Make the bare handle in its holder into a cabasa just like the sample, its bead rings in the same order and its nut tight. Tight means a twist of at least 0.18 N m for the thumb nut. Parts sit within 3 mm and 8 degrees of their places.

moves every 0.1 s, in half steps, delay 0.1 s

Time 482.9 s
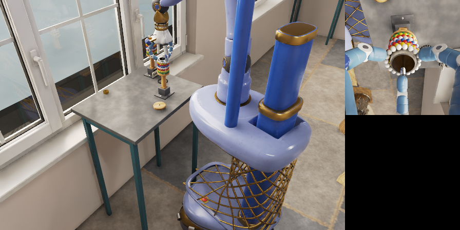C537 R483649563500600499467501594055t500465638i531518639m469517639e550550535

Ri502501501m498501501
Rt500499500m499501500
Ri501501500
Rm499501500
Rt500498501
hold
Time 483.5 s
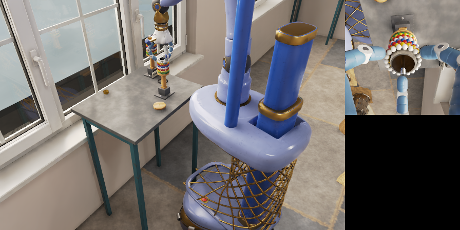C537 R483649563500600499466501594058t500463639i532519639m468518639e550550535

hold
R500496500i501500501
R500488500t500500501i502501502m499501502
R500478500t500500501
R500472500t500498502i502501502m498502503
R500468494500502500500t500498502i501501502
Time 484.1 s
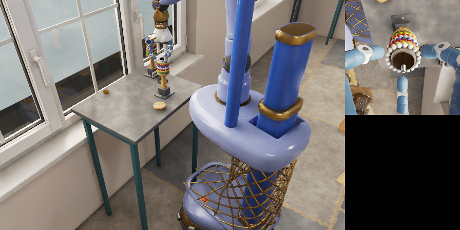C537 R483646563500600499467501594061t500462640i534519641m466519641e550549532

R497466486500504500500t500498502i501501502m498501502
R494470472500506500500m499500501
R493476459500508500500t500499501
R490486445500512500500t500499501
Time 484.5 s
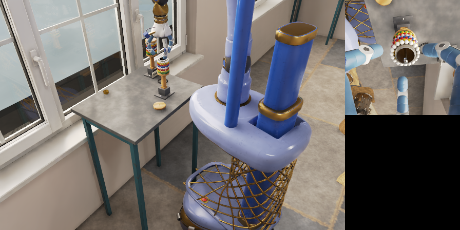C537 R482639558499600499470500595065t500460642i535521643m464520643e551549524

R490496436500514500500
R488504435499514499500
R488510435499514499500
R488520443500512500500
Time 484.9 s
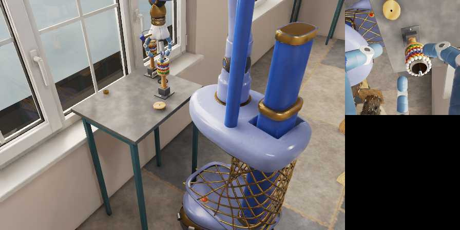C537 R480638544500600500480500598066t500459643i535521643m464520643e552548519

R490532453499508501500
R493546468499504501500
R497560477499504501500
R499570484
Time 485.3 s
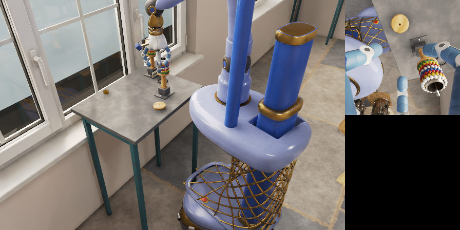C537 R478649534500600500486500599066t500459643i535521643m464520643e549549525

R499578493e468516584
R497582497e458522582
R496584499
R497584497
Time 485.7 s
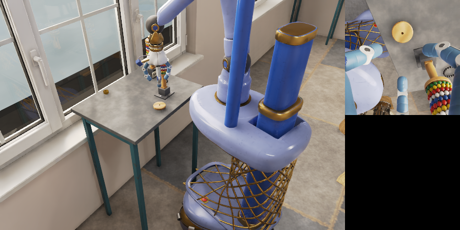C537 R478664533500600499486501599066t500459643i535521643m464520643e540553542

R499580499
R501574501
R503566500
R500550500
